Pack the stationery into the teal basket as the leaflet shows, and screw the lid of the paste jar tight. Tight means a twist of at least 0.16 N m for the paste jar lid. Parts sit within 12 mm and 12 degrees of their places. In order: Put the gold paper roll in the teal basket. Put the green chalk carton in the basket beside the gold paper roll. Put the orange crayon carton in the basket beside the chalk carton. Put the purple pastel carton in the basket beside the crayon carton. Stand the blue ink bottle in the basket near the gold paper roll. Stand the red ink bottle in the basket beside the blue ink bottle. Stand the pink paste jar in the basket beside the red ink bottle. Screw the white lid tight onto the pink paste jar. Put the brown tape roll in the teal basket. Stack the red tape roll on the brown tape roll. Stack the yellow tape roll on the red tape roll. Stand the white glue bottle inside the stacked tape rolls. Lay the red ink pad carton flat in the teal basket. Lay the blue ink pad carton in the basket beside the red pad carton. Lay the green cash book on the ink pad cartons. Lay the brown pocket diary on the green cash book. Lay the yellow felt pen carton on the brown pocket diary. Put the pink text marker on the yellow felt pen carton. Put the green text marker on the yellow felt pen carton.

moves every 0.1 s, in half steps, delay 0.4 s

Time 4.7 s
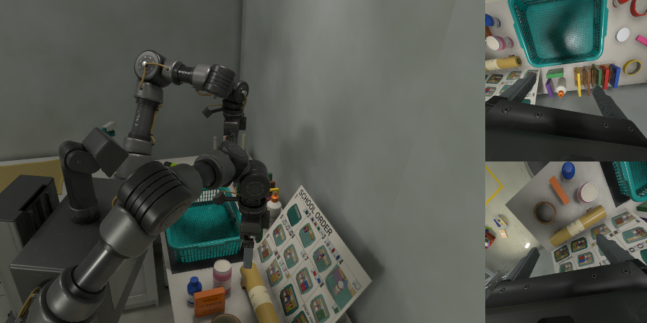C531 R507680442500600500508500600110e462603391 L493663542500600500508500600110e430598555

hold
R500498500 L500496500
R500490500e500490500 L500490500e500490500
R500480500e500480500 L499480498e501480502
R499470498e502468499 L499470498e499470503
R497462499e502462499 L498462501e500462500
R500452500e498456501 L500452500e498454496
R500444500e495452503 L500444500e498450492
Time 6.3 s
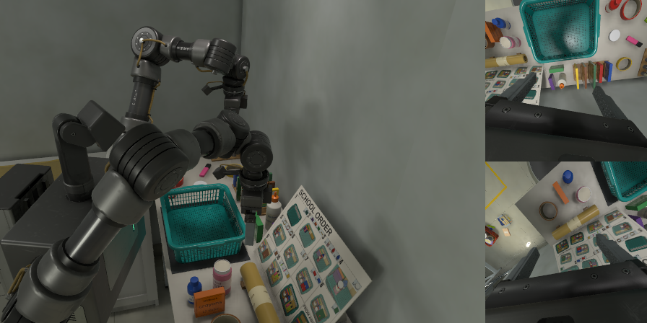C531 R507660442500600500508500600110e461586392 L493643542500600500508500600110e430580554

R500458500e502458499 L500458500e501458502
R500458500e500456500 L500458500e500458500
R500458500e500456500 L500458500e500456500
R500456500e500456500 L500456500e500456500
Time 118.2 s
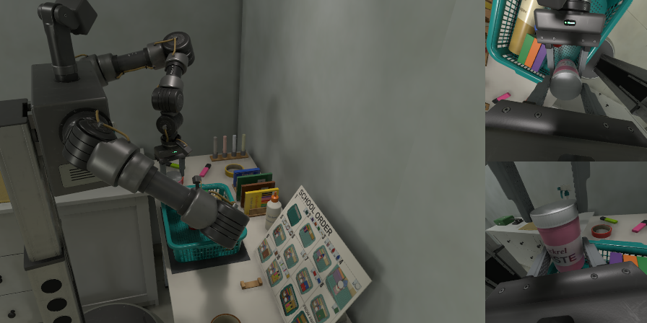C531 R439710549432517571572500569057e491661444 L441694546500600500417500444058e443594599

hold
hold
hold
R504498496
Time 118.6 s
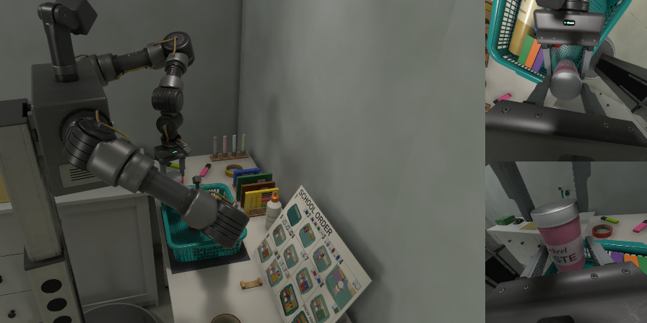C531 R439710549431517571572500570079e491661445 L441694546501600500417500445058e443594599

R512496487
R523492475
R534490465
R544488458
R550488452 L499498498
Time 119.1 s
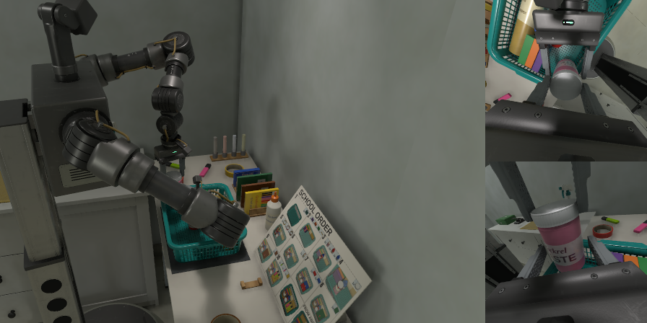C531 R439710549431517570571500570080e491661445 L441694546500600500416500445058e443594599

R551488450 L503498492
R548490449 L506496481
R544490451 L515496463
R540490455 L522502451
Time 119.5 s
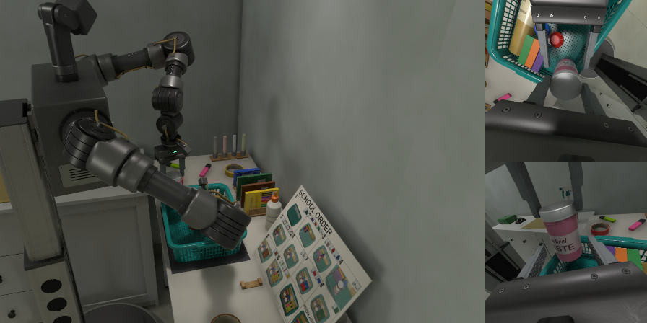C531 R444709543431517570571500570080e492657439 L441694546500600500417500445058e443594599

R528490468 L520522452
R518492478 L513542464
R508496489 L504558482
L499564494
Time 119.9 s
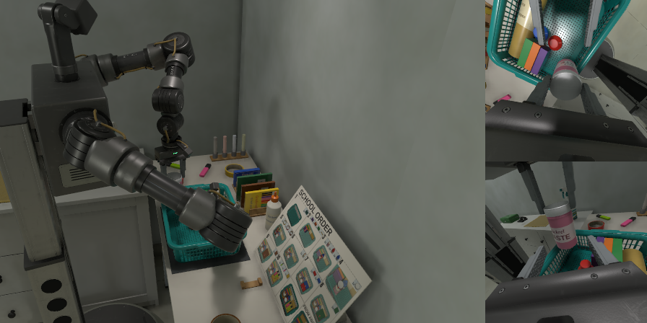C531 R456706532431517570571500570080e492651430 L443694542500600500417500445058e444594595

L498562501
L499558503e505558497
L501552502e504564507
L501546502
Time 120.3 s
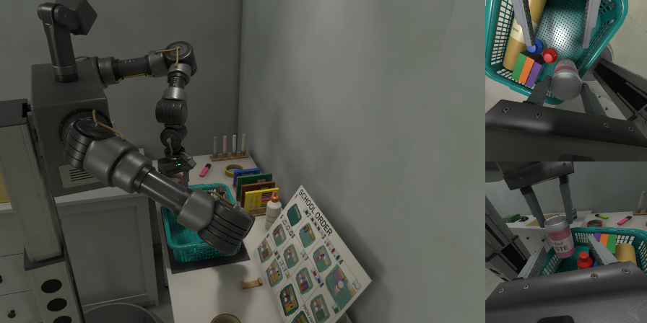C531 R460705526431517570571500570080e491648427 L446700535500600500417500445058e446601587

L501532502
L501520502
L500510500
L500504500
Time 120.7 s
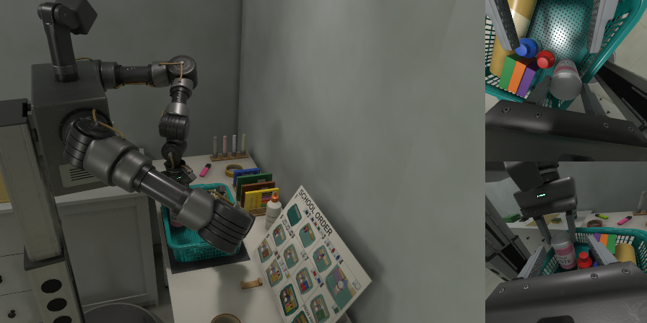C531 R460704527431517570571500570080e491648427 L446713535500600500416500445058e448613587

L500500500
hold
hold
L500500500500500500515
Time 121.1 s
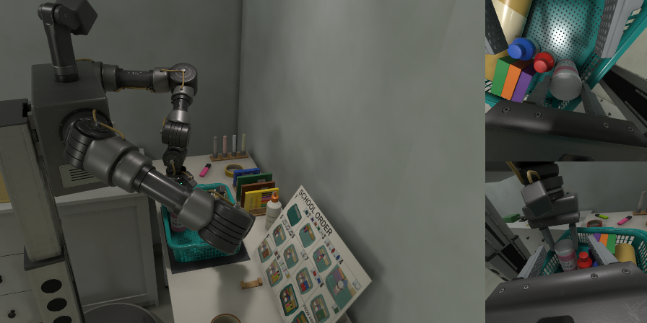C531 R460705527431517570571500570080e491648427 L446719535500600500417500445058e448618587

L500500500500500500511
hold
hold
hold
hold
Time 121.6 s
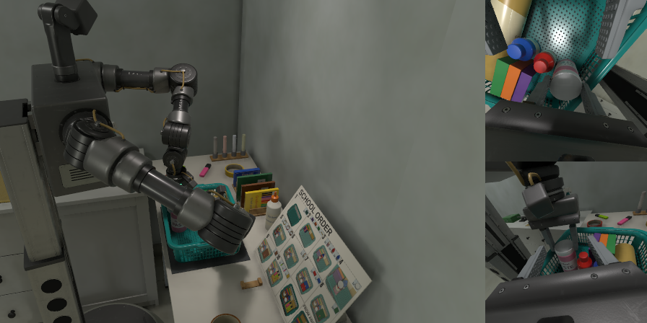C531 R460705527431517570571500570080e491648427 L446720535500600500417500445058e448619587

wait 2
R505502488493500499460 L500492500
R512508471484502499460 L498480501
R524514445472506498460 L496458502500498500500
R530518422461508498461 L494442510500492500500
R535520401451510496500e490432445 L490446539500474500500
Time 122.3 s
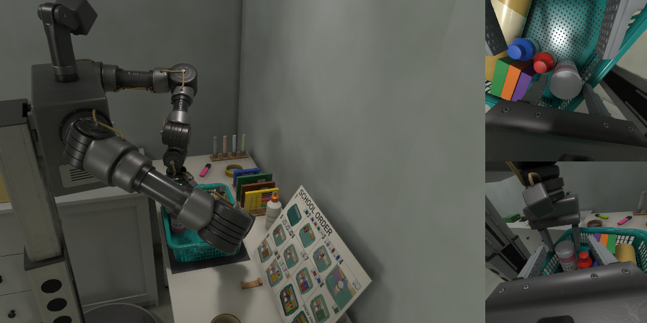C531 R460705527431517570571500570080e491648427 L446720535500600500417500445069e448619587

R534522391446514496500e488428446 L484460571500454500500
R538524389445518497500e481438445 L483472594501442502500
R540526392445520494500 L481478599501438502500
R544528388445522494500 L482480601500436500500
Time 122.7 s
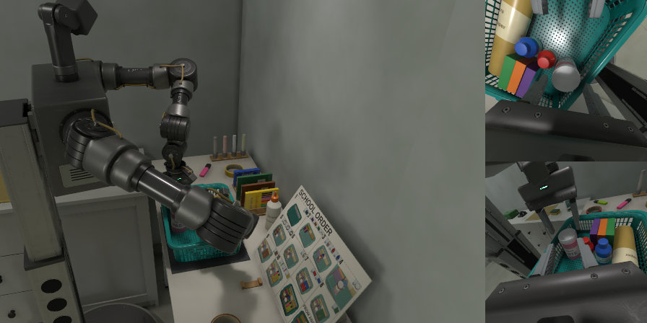C531 R465707517433530568574511567038e491641420 L446712536501600500418500443069e448613589

R548528382446524491500 L484478600500434500500
R547526380448526490500 L484474600501434502500
R543522382450528490500 L484472600501436502500
R543520382451532487500 L484472600500436500500e438470594
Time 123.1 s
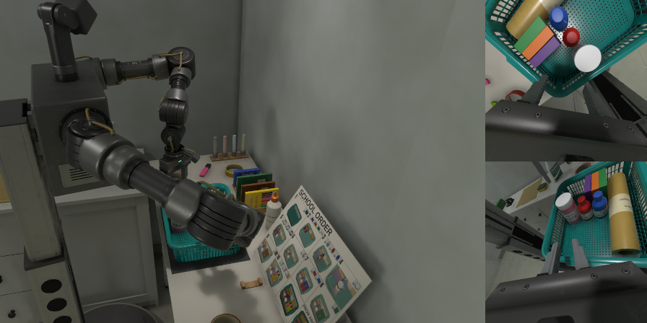C531 R472712494443556560581531549024e487629409 L443706552500600500444500417069e444608606

R546520383452534484500 L485474599500436500500e433472588
R547520380455534482500 L484476598500436500500e428476584
R546522378457536481500 L484478598501436502500
R546520378459536481500 L484478598501436502500
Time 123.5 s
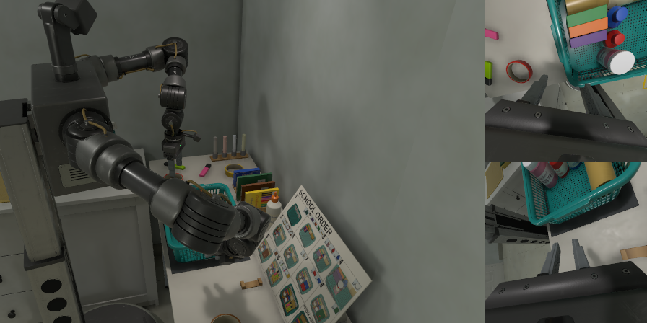C531 R481717473455576547589538524024e481623399 L440701570500600500481500402069e434604627

R546518378460538478500 L484478600500436500500
R542516384465536475500 L483474603500436500500
R537516396470532477500 L479472605500436500500
R529512425478524482500 L480472602501438502500e408484549
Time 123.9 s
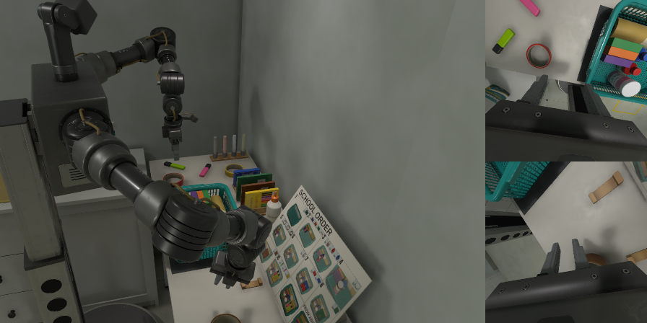C531 R491721446475593527595529486024e473620391 L436695593500600500532500405069e419599644

R523510452485516488500 L480476598501438502500e413486540
R513506478492508493500 L484478591500440500500e420492532
L482482583500446500500
L487486563500460500500
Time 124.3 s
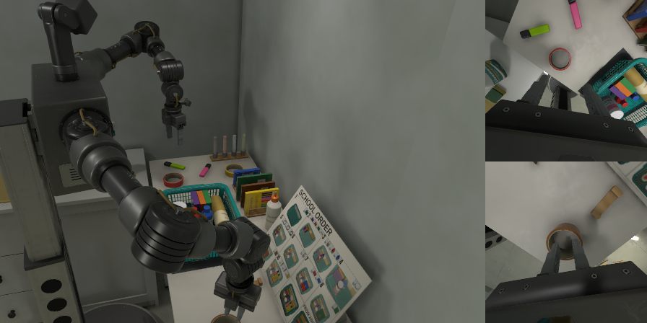C531 R499725423494600507591508458024e466620385 L433690614500600499571499429069e400597659

L491492540501476502500
L498496519503488501500
R502502499
hold
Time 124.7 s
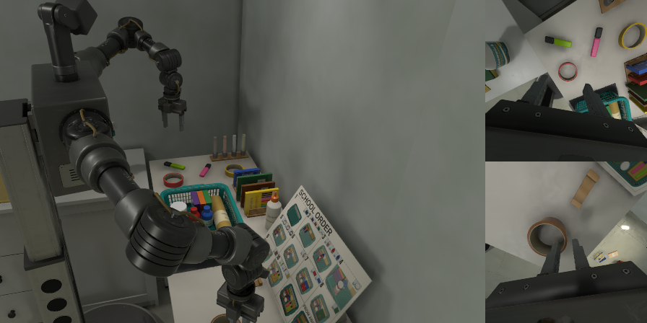C531 R502726417500600501587500451024e464621384 L429686632500600499593499464069e382595666

hold
hold
hold
R499508503
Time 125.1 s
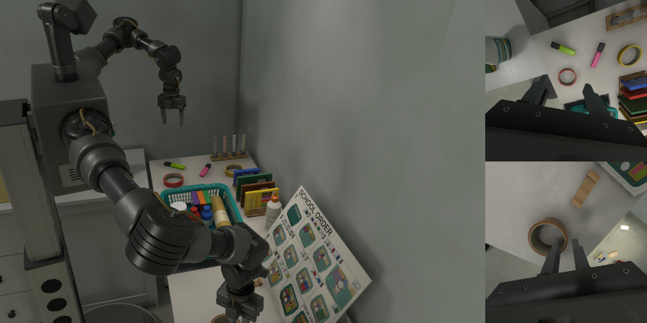C531 R502726417500600501587500451024e464621384 L428685638500600500597500476069e379596667

R500518504
R502532504
R504542503
R502542504
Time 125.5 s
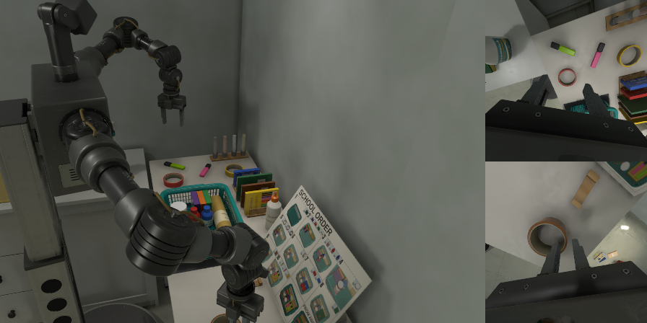C531 R502726417500600501587500451024e464621384 L428685638500600500597500476069e379596667

R501536502
R500524500
R498514501
R498506501
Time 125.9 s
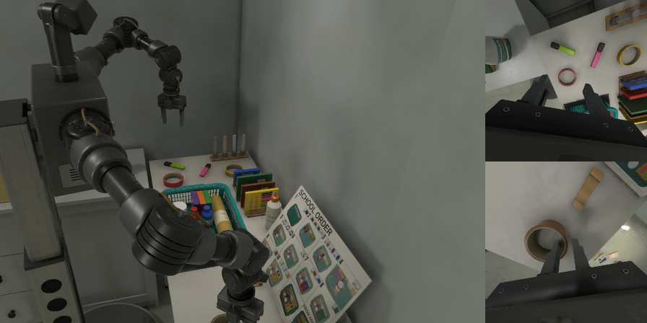C531 R502731417500600501587500451024e467623386 L428685637500600500597500476069e379595667

hold
hold
hold
R500498500500500500476
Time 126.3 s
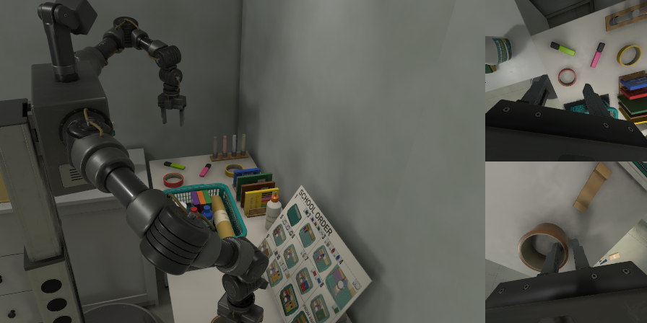C531 R503738418500600501587500451024e470625388 L428685638500600500597500476069e379595667

hold
hold
hold
hold
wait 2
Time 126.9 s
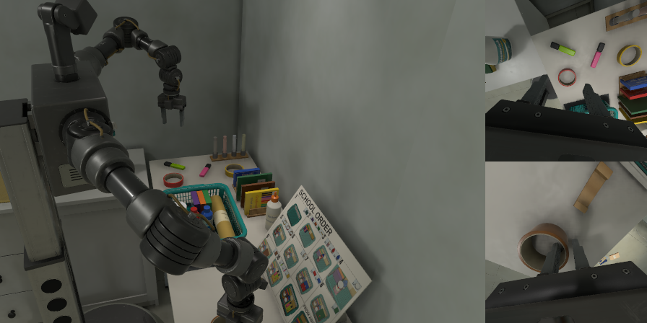C531 R503738418500600501587500451019e470625388 L428685638500600500597500476069e379596667

hold
R498494501
R498484501
R500460500
R501438502
R495416516501502502500
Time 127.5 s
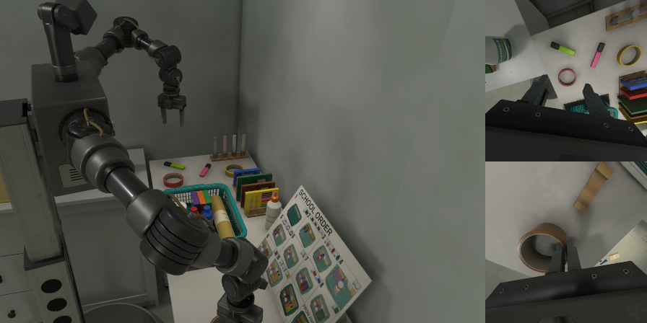C531 R502738418500600501587500451006e470625388 L428685638500600500597500476069e379596667

R484410535
R472422568498504501500
R461446596498506501500
R458468616499506503500
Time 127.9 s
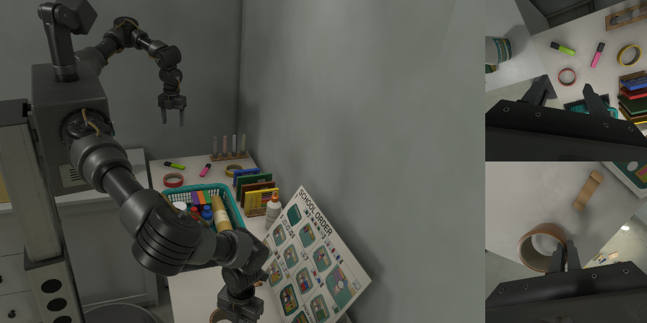C531 R502729418501600501587500451006e466622386 L428685637500600500597500476069e379595667

R457478623501506502500
R453482625501506502500
R452480621501506502500e580492587
R454478617501506502500e581488598
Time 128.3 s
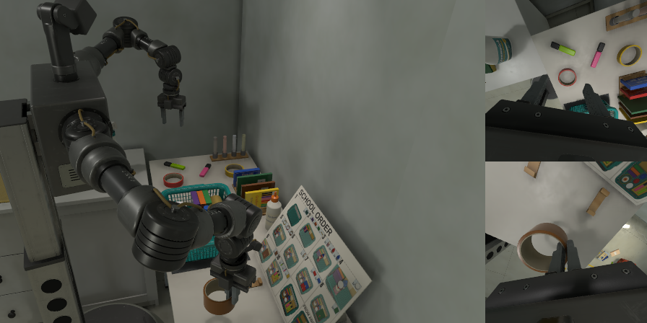C531 R496714433501600500586499448006e466619385 L428685637500600500597500476069e379596667

R457478614500508500500e577484611 Le500502500
R457482614500508500500e573474627 Le500504500
R458482611501508502500e564470640
R455482615501506502500e555476645
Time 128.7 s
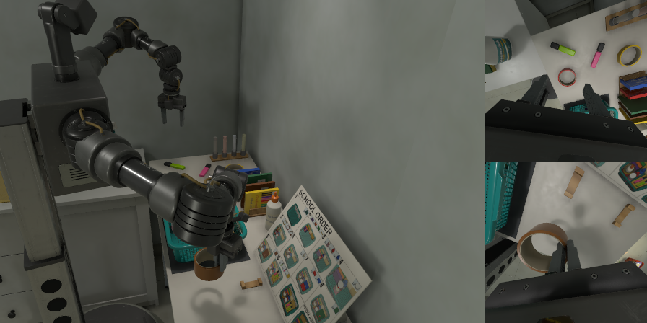C531 R488711455500600500584500445006e481618400 L428685637500600500597500476069e379595667

R452480617501506502500e542478654
R452478617500506500500e530460662
R455478615500508500500e513458659
R458480616500508500500e501466648
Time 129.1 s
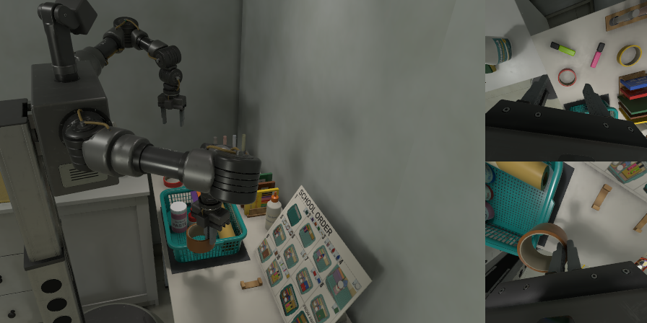C531 R478707480500600500580500440006e496614425 L428685638500600500597500476069e379596667

R460480617501506502500
R457480618501506502500
R454480617502506499500
R450482617502506499500
